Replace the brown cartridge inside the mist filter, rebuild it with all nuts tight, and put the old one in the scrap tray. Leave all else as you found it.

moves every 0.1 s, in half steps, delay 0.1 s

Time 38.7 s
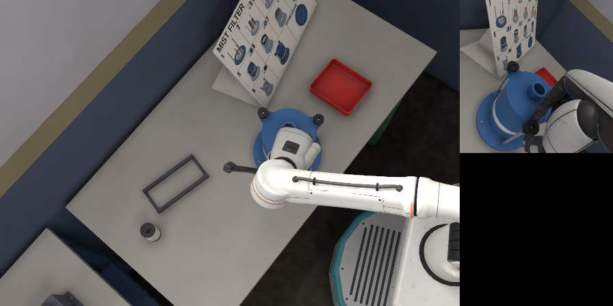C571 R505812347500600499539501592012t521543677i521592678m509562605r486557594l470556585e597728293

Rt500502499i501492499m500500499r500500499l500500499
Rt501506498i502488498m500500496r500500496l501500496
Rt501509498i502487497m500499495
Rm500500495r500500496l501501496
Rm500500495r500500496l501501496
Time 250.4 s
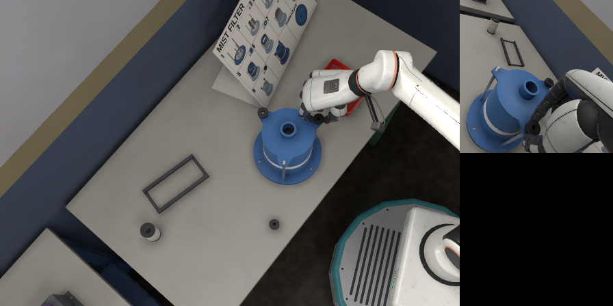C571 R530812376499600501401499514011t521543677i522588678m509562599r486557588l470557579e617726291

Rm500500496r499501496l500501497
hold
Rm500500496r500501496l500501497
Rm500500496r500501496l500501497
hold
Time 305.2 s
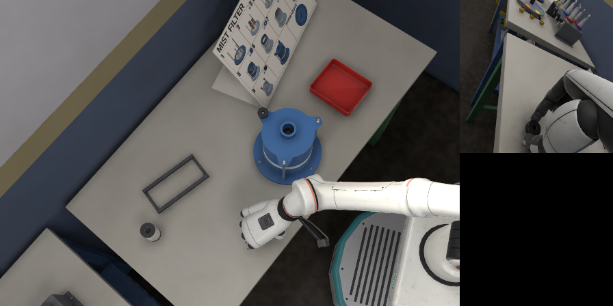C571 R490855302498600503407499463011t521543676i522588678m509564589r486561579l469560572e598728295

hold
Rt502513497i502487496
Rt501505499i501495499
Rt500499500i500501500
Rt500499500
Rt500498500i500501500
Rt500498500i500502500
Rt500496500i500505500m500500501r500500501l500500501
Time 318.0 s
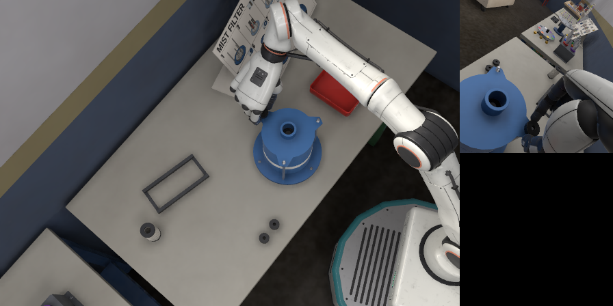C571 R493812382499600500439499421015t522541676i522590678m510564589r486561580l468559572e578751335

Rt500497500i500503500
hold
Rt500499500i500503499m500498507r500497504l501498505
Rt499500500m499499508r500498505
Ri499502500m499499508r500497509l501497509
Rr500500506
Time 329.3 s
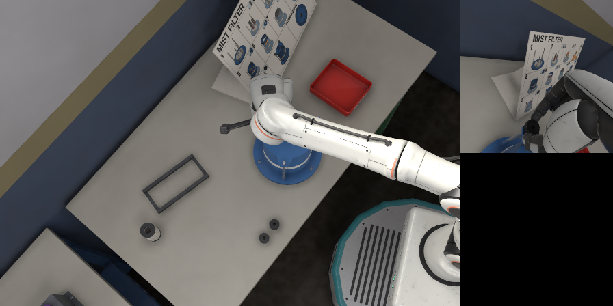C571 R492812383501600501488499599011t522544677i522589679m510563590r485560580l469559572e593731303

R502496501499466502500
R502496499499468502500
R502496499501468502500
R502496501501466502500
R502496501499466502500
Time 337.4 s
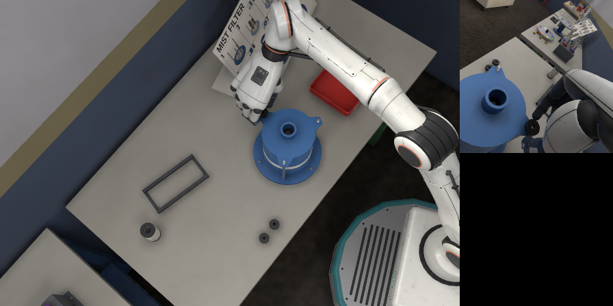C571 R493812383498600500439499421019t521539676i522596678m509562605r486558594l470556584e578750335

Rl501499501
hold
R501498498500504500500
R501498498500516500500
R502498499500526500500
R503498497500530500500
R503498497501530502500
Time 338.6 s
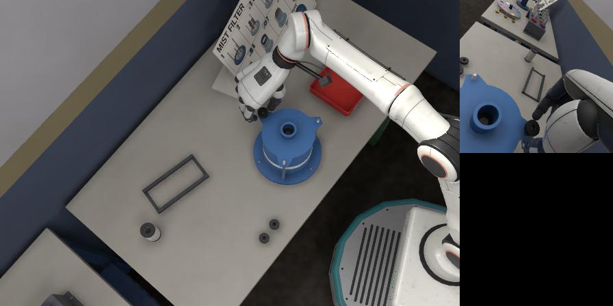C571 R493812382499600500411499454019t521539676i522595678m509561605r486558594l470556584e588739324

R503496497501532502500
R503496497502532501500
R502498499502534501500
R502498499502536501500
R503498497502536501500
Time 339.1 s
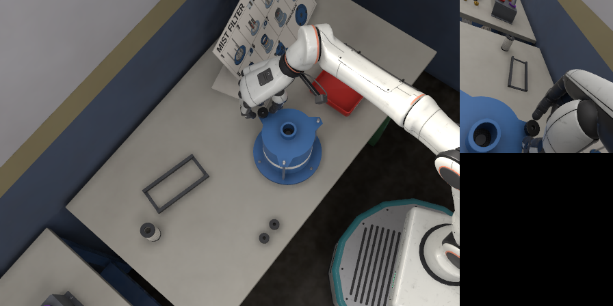C571 R493812382499600500401499485019t521539676i522595678m509561605r486558594l470556584e594734316

R501498496502536501500
R501498498502538501500
R502496499502540501500
R502496499502544501500
R502498499502546501500
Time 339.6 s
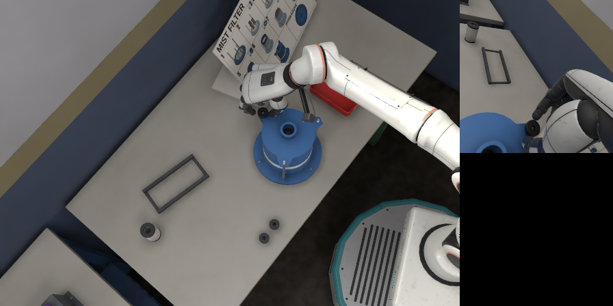C571 R492812382499600500403499522019t521538676i522595678m509561605r486558594l470556584e599730308

R501498496502544501500
R501498498502538501500
R501498498502530499500
R502498499502524499500
R502496499502524499500
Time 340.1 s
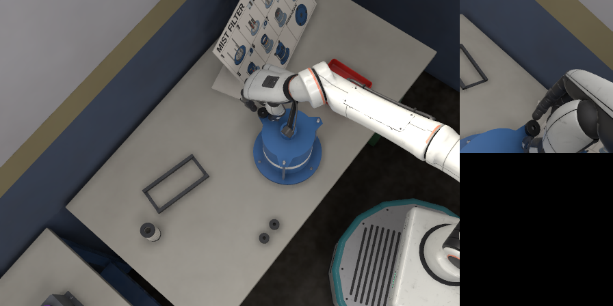C571 R492812382499600501417499556019t521538676i522595678m509561605r486558594l470556584e601728303

R501498498502524499500
R501500498502524499500
R502500499501524498500
R501498498500524500500
R500498500500528500500
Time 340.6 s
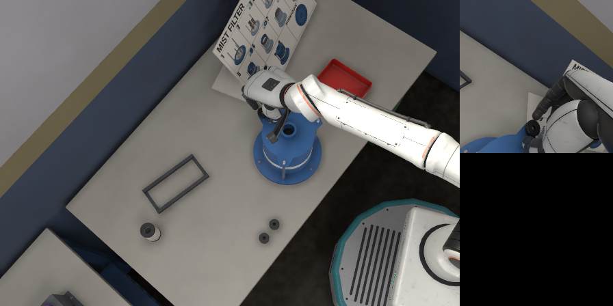C571 R492812382499600501433499574019t521538676i522595678m509561605r486558594l470556584e601728301

R501500498501528498500
R502500501501530498500
R502500501501530498500
R502498499501528498500
R501498498501530498500
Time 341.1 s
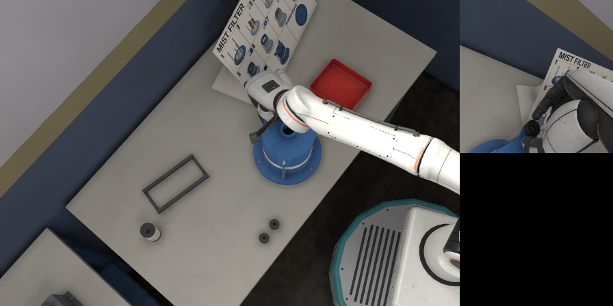C571 R492812383500600501456499590019t521538676i522595678m509561605r486558594l470556584e598729301

R500498500501534498500
R500500500501536498500
R502500499501536498500
R502500499500536500500
R502500501500536500500
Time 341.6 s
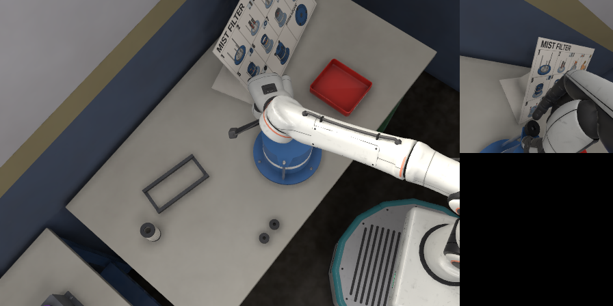C571 R492812383500600501487499599019t521538676i522595678m509561605r486558594l470556584e592731303

R500500500499534498500
R501500498499534498500
R502500499499532498500
R502498499501532498500
R501498498501532498500
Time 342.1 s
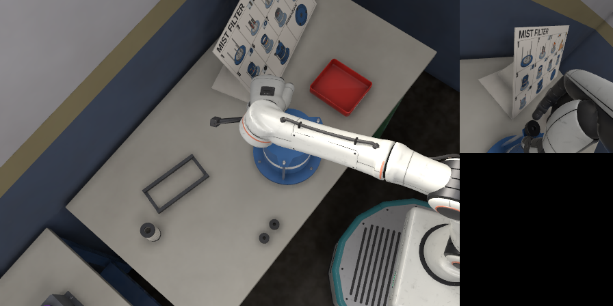C571 R492812383500600501520499598019t521538676i522595678m509561605r486558594l470556584e583735305

R501500498498532499500
R502502499498530499500
R502500499499530498500
R502500501499530498500
R502500501498530499500
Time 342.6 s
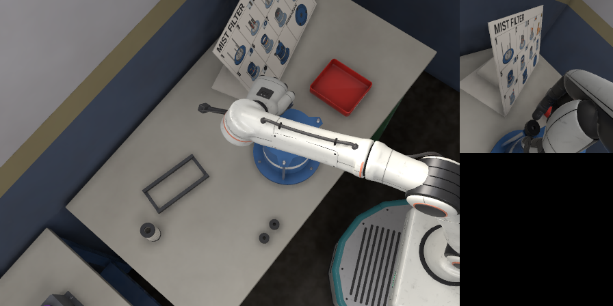C571 R492812383500600501549499587019t521538676i522595678m509561605r486558594l470556584e574740309

R502500499498526499500
R502500499498514499500
hold
hold
hold
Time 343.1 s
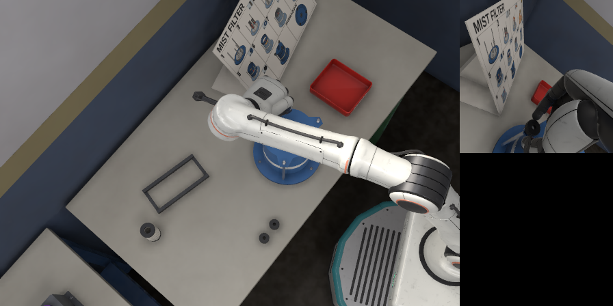C571 R492812383501600500561499579019t521538676i522595678m509561605r486558594l470556584e570743311

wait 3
Rt500503500i500496500
Rt500504500i500495500
Rt500504500i500495500
Rt500504500i500495500
Rt500504500i500499500
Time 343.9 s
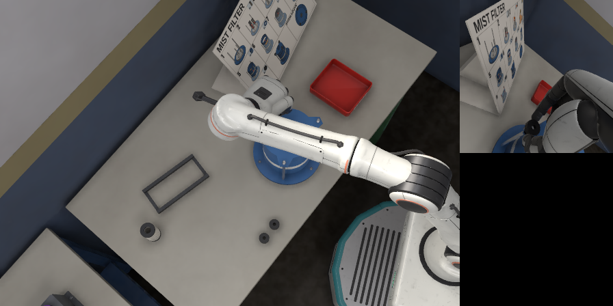C571 R492812383501600500561499579012t521543677i522591678m509562605r486558594l470556584e570743311

Rt500500501
Rt500502499i500495498m500500499r500500499
Rt501506498i501491498m500500496r500500496l500500497
Rt501509497i502488497m500499495l501500496
Rm500500495r500500496l501501496
Rm500500495r500500496l501501496
Rm500500495r500500496
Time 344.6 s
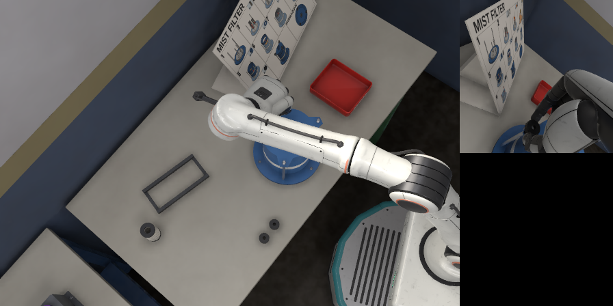C571 R492812383501600500561499579010t522544676i522589678m509562600r486557589l470556580e570743311

Rm500500496r500501496l500501497
Rm500500496r500501496l500501497
Rm500500496r500501496l500501497
Rm500500496r500501496l500501497
Rm500501496r499501497l500501497
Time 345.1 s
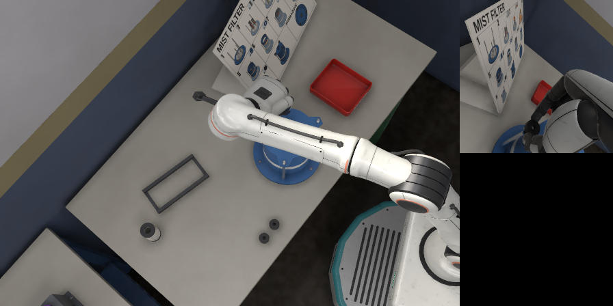C571 R492812383501600500561499579010t522544676i522589678m509562593r486558583l470558575e570743311

hold
R502498499m500502498r499502498l500501498
hold
hold
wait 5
R502498499500496500500
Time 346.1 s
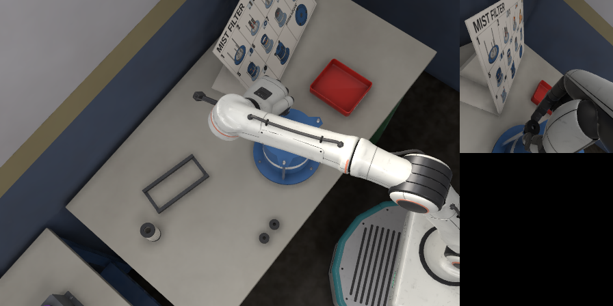C571 R492812383501600500561499579011t522544676i522589678m510564589r485560580l469559572e570743311

R502498501500484500500
R502498501500474500500
R502496499500470500500
R502496499502468501500
R502498499501468502500
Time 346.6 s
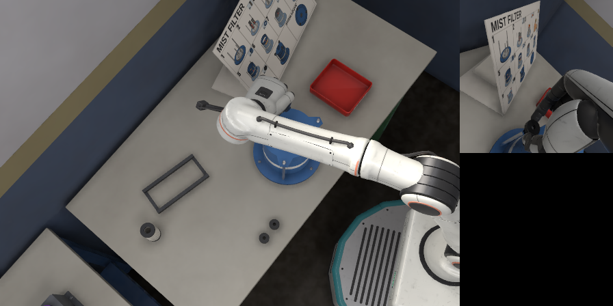C571 R492812383502600501541499591012t522544676i522589678m510564589r485560580l469559572e576738308

R502496499499470502500
R502496501500470500500
R502496501502468501500
R502496499501466502500
R502496499499466502500
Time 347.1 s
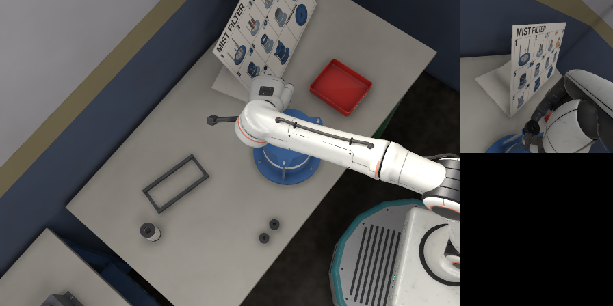C571 R492812383502600501512499599012t522543676i522589678m510564589r485560580l469559572e585734305

R502496499499466502500
R502496499501466502500
R504496499501466502500
R504496499499466502500
R502496501499466502500
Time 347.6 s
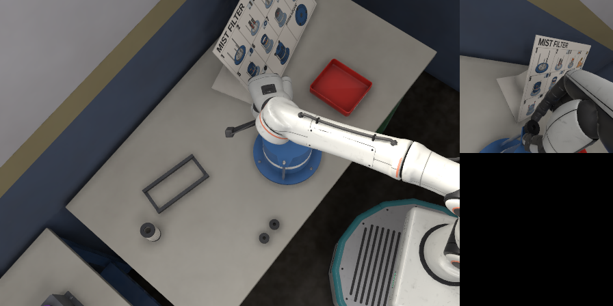C571 R492812383501600501479499598012t522543676i522589678m510564589r485560580l469559572e594730302

R502496501501466502500
R502496499501466502500
R504496499499466502500
R502496501499466502500
R502496501499468502500
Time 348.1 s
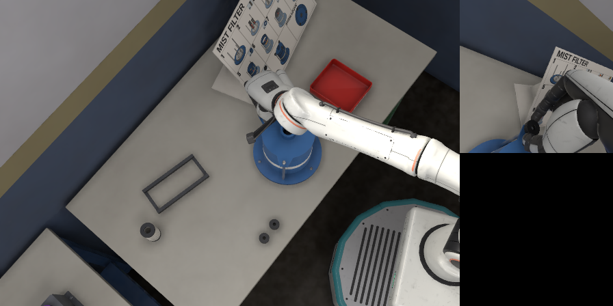C571 R492812383501600502448499585012t522543676i522588678m510564589r485560580l469559572e599729301

R502496501499468502500
R502496501499470502500
R502496501499474502500
R502496499499476502500
R502496499499474502500
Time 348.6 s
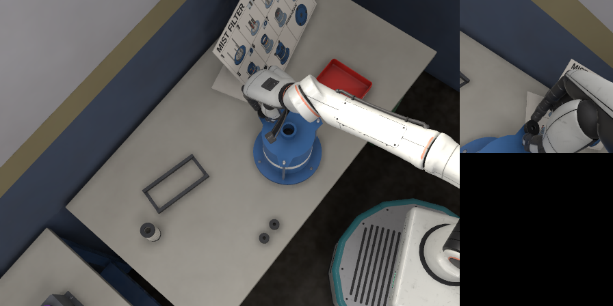C571 R492812383500600502427499568012t522543676i522588678m510564589r485560580l469559572e601728302

R504498501499474502500
R502498501500476500500
R502496501500476500500
R502498499498474501500t499510498i501491498r500501499
R502498499498474501500
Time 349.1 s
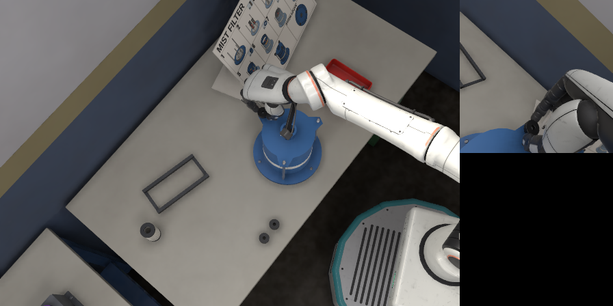C571 R492812382499600502412498548012t523543676i522589678m510564589r485561580l469559572e601729304

R502498501500468500500
R502498501500458500500
R502498501498454501500
R502498499498454501500
R501498498498454499500
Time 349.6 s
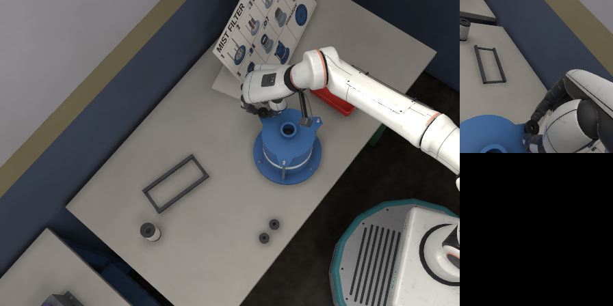C571 R492812382499600503401498512012t522544677i522589678m510564589r486561579l469559572e598731310

R500498500498458499500
R500500500498462501500
R502500499498464501500
R502500499496464499500
R501500498497466497500
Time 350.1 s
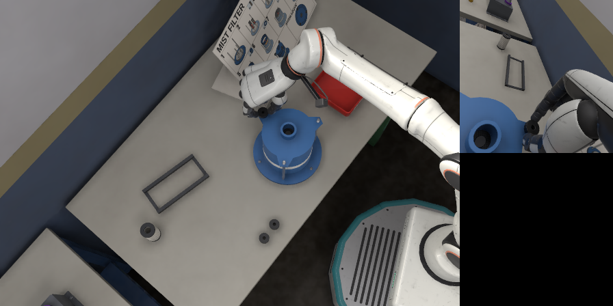C571 R493812382498600502403498475012t522543677i522589678m510564589r486561579l469559572e592735319

R501500498498466499500
R502500499498466499500
R502500499498468499500
R501500498499468498500
R501500498499468498500
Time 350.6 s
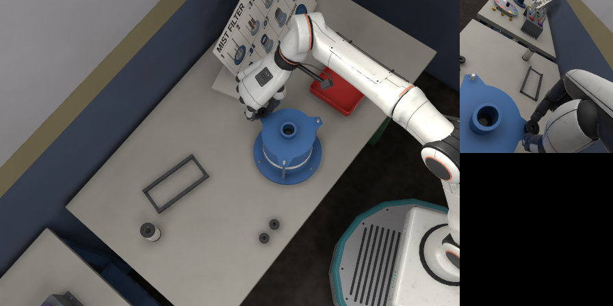C571 R493812382497600502416499446012t522543677i522589678m510564589r486561579l469559572e586741326

R502500499499470498500
R503498497497470497500
R503500497497470497500
R502500499498470499500
R502500499498476499500
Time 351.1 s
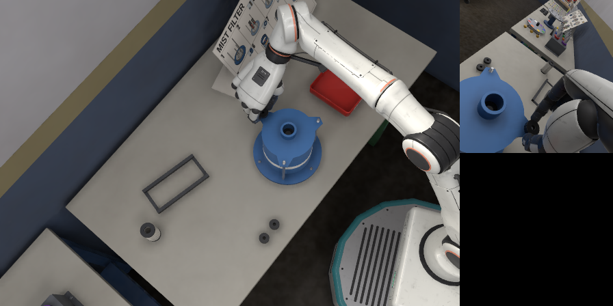C571 R493812383497600501435498424012t522543677i522589678m510564589r486561579l469559572e580748333

hold
hold
R502498499500500500500
hold
R502496499
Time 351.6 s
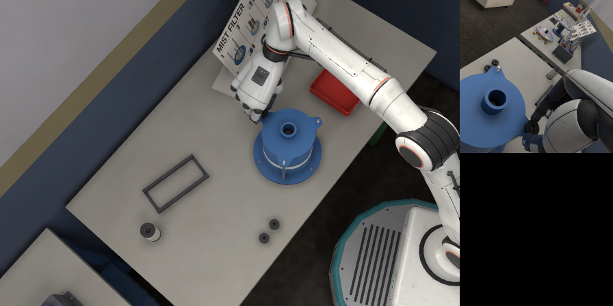C571 R493812383497600500439498421012t522544677i522589678m510564589r486561579l469559572e579750335

hold
R502496499
R502494499
hold
R502498499
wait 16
Rt500505499i500494499
Rt500501500i500499500
Rt500499500i500501500
Rt500498500i500501500
Rt500498500i500502500
Rt500497500i500502500
Rt500496500i500505499m500500503r500499502l500499502
Rt500497500i500503499m500498509r500497509l501497507
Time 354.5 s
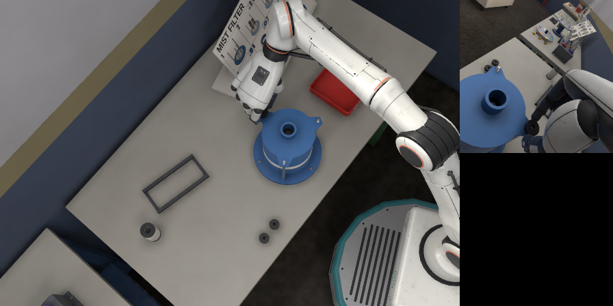C571 R493812383497600500439498421018t522540677i522593679m510564590r486561580l469559572e579750335

Rm500499506r500499507l501498505
Ri499500500m499499509r500499504l501498508
Rm499499508r500497505
Rr500497505l501499506
Rm500500503r500499506l500500503
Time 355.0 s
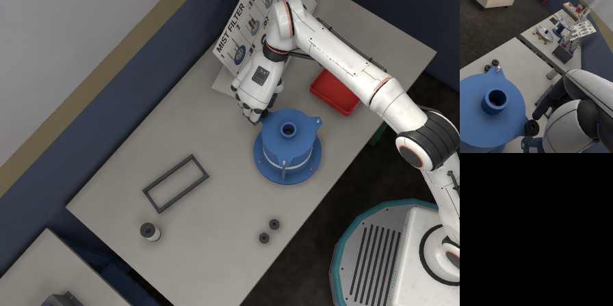C571 R493812383497600500439498421019t522538677i521596678m509561603r486556590l469556582e579750335

Rm500501502r500500503l501500502
Rr500501502
hold
Ri500499500m500500501
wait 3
R501498498500506500500
R501498498500518500500
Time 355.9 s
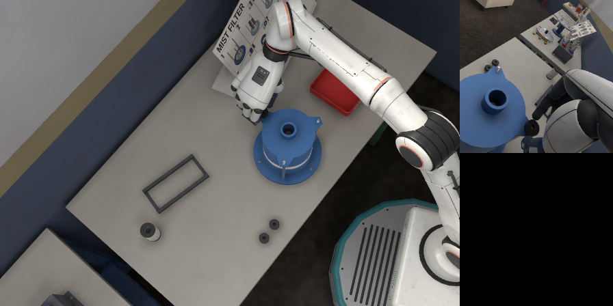C571 R493812383497600500438498421019t522538677i522596678m509562605r486557594l470556584e579749334

R502498499500526500500
R503496497499530502500
R503498497501530502500
R502496499502530501500
R502496499502530501500
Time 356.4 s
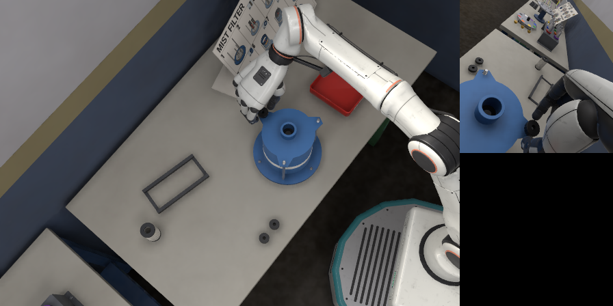C571 R493812382497600500421498439019t522538677i522595678m509562605r486557594l470556584e585742328

R502498499501532502500
R501498498501534502500
R501496498501534502500
R501496496502532501500
R503496497502532501500
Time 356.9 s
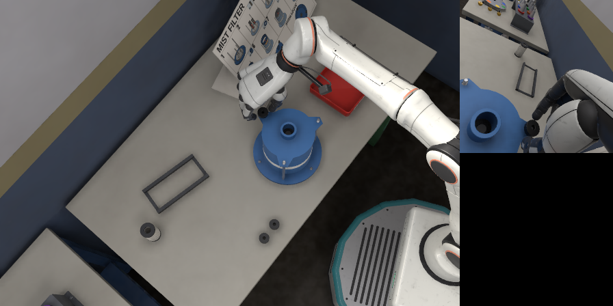C571 R493812382498600501406498467019t522538677i522595678m509562605r486557594l470556584e591736320

R502496499501534502500
R502496499501536502500
R502496499502536501500
R503498497502536501500
R502498499502538501500
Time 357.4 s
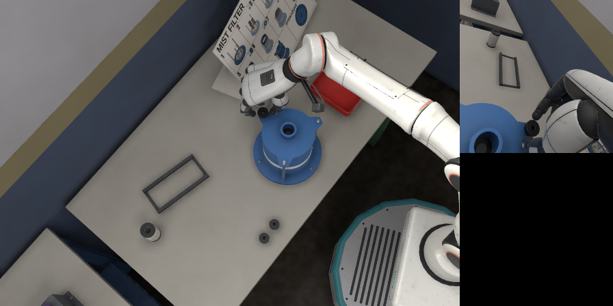C571 R493812382498600501400498500019t522538677i522595678m509562605r486557594l470556584e597731312

R501496498502540501500
R501496498502542501500
R501498498502542501500
R501498498502542499500
R501496498502538499500
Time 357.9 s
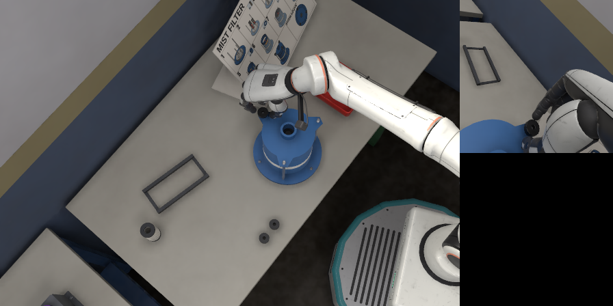C571 R492812382499600501408498539019t522538677i522595678m509562605r486557594l470556584e601729305

R501496498502530501500
R501498498502524501500
R501498498502522499500
R501498498502522499500
R502498499502524499500
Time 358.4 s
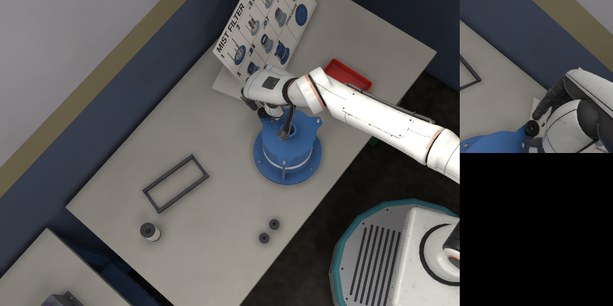C571 R492812382499600502422498562019t522538677i522595678m509562605r486557594l470556584e602728302

R502498499501524498500
R501498498500524500500
R501498498500526500500
R501500498501528498500
R502500499501530498500
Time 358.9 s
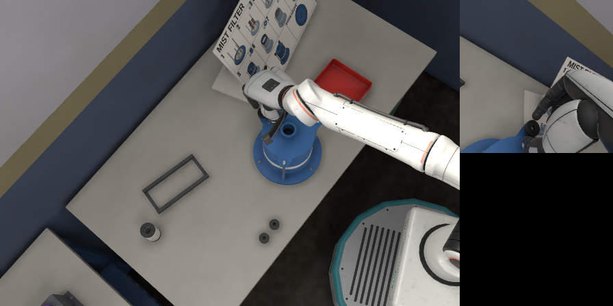C571 R492812382499600502439498579019t522538677i522595678m509562605r486557594l470556584e600728301

R502500499501530498500
R500498500501530498500
R500498500501530498500
R502498499501532498500
R502500499500534500500
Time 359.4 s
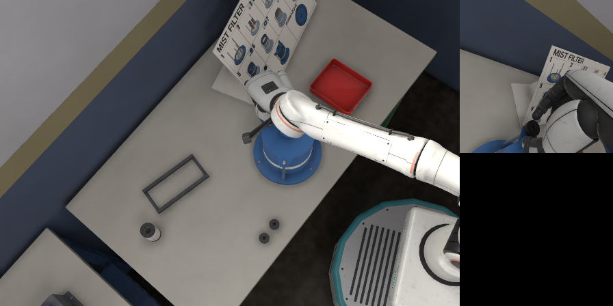C571 R492812383501600502465498594019t522538677i522595678m509562605r486557594l470556584e596729301

R500500500501536498500
R500500500501536498500
R501500498501536498500
R502500499499534498500
R501498498499532498500
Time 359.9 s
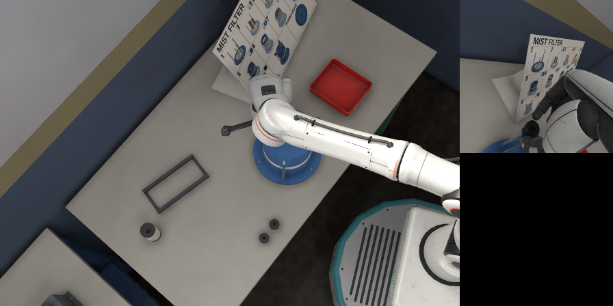C571 R492812383501600502499498600019t522538677i522595678m509562605r486557594l470556584e588732304

R502500499499532498500
R502500499500532500500
R501500498500532500500
R501500498499530498500
R502500501499530498500
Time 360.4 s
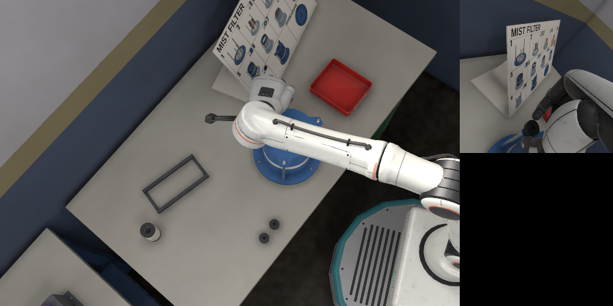C571 R492811383501600502530498595019t522538677i522595678m509562605r486557594l470556584e579737306

R502500501498530499500
R502500499498530499500
R502500499499530498500
R500500500499528498500
R500500500498520499500
